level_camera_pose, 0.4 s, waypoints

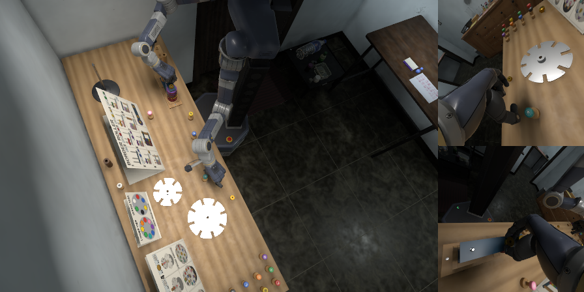R -115 1256 844, 0 100 0, 98 0 -20, 16, tips 14 31 124, 24 61 125, 6 63 125, -10 42 56, -22 41 52. L 133 1283 306, 0 100 0, -69 0 72, 28, tips 16 -17 107, 16 -77 108, 6 -43 74, -10 -40 66, -21 -39 59. Base. Camera 1393, 12 93 35, 99 -13 0
R471814461500600500598500480016t500500500i500500500m500500500r500500500l500500500 L533821326500600500431500572028t500500500i500500500m500500500r500500500l500500500 B500500500

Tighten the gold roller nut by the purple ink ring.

R471813461500600500600500491020t500497500i500502500m500502500r500500501l501499501 Li500500499l500501500
